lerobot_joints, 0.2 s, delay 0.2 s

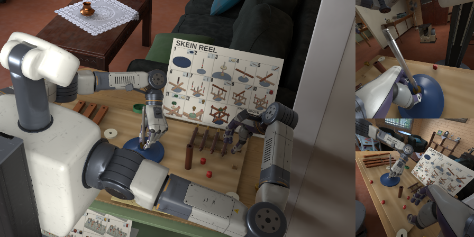R joints 22 76 -8 101 111 -79 -17, 456 -379 931, -21 27 -94, 79 62 0, 30, tips 14 24 125, 24 69 126, 7 69 125, -10 40 66, -22 39 59. L joints 75 -4 -88 42 118 -95 -76, 494 -66 776, -29 23 -93, 63 78 0, 9, tips 16 -30 124, 16 -63 125, 7 -45 63, -10 -42 56, -22 -42 51. Torso joints 591. Base. Camera -631 -614 1928, 72 28 -64, 40 -92 6
{"right_j1.pos": 21.8, "right_j2.pos": 76.4, "right_j3.pos": -7.6, "right_j4.pos": 100.6, "right_j5.pos": 110.9, "right_j6.pos": -78.7, "right_j7.pos": -17.4, "right_grip.pos": 31, "right_thumb_x.pos": 14.5, "right_thumb_y.pos": 24.5, "right_thumb_z.pos": 124.7, "right_index_x.pos": 23.7, "right_index_y.pos": 69.1, "right_index_z.pos": 125.5, "right_middle_x.pos": 6.7, "right_middle_y.pos": 69.5, "right_middle_z.pos": 125.3, "right_ring_x.pos": -10.1, "right_ring_y.pos": 40.2, "right_ring_z.pos": 66.0, "right_little_x.pos": -21.5, "right_little_y.pos": 38.8, "right_little_z.pos": 59.5, "left_j1.pos": 75.2, "left_j2.pos": -4.4, "left_j3.pos": -88.1, "left_j4.pos": 41.8, "left_j5.pos": 117.6, "left_j6.pos": -95.2, "left_j7.pos": -76.3, "left_grip.pos": 9, "left_thumb_x.pos": 16.4, "left_thumb_y.pos": -30.3, "left_thumb_z.pos": 124.2, "left_index_x.pos": 16.1, "left_index_y.pos": -63.4, "left_index_z.pos": 125.4, "left_middle_x.pos": 6.7, "left_middle_y.pos": -44.7, "left_middle_z.pos": 62.7, "left_ring_x.pos": -10.5, "left_ring_y.pos": -42.2, "left_ring_z.pos": 55.9, "left_little_x.pos": -22.2, "left_little_y.pos": -41.6, "left_little_z.pos": 50.7, "t1.pos": 590.9, "forward.pos": 0.0, "left.pos": 0.0, "turn_left.pos": 0.0}

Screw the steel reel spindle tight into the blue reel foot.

{"right_j1.pos": 22.0, "right_j2.pos": 76.4, "right_j3.pos": -7.6, "right_j4.pos": 100.7, "right_j5.pos": 110.9, "right_j6.pos": -78.8, "right_j7.pos": -17.2, "right_grip.pos": 31, "right_thumb_x.pos": 14.6, "right_thumb_y.pos": 24.5, "right_thumb_z.pos": 124.7, "right_index_x.pos": 23.7, "right_index_y.pos": 69.8, "right_index_z.pos": 125.4, "right_middle_x.pos": 6.7, "right_middle_y.pos": 69.4, "right_middle_z.pos": 125.3, "right_ring_x.pos": -10.2, "right_ring_y.pos": 40.3, "right_ring_z.pos": 66.4, "right_little_x.pos": -20.7, "right_little_y.pos": 38.6, "right_little_z.pos": 59.7, "left_j1.pos": 76.1, "left_j2.pos": -10.6, "left_j3.pos": -90.2, "left_j4.pos": 33.6, "left_j5.pos": 115.8, "left_j6.pos": -102.7, "left_j7.pos": -87.5, "left_grip.pos": 11, "left_thumb_x.pos": 16.4, "left_thumb_y.pos": -28.5, "left_thumb_z.pos": 124.2, "left_index_x.pos": 15.9, "left_index_y.pos": -65.5, "left_index_z.pos": 125.2, "left_middle_x.pos": 6.7, "left_middle_y.pos": -44.8, "left_middle_z.pos": 62.7, "left_ring_x.pos": -10.7, "left_ring_y.pos": -42.4, "left_ring_z.pos": 55.7, "left_little_x.pos": -21.6, "left_little_y.pos": -41.7, "left_little_z.pos": 51.4, "t1.pos": 589.9, "forward.pos": 0.0, "left.pos": 0.1, "turn_left.pos": 0.0}
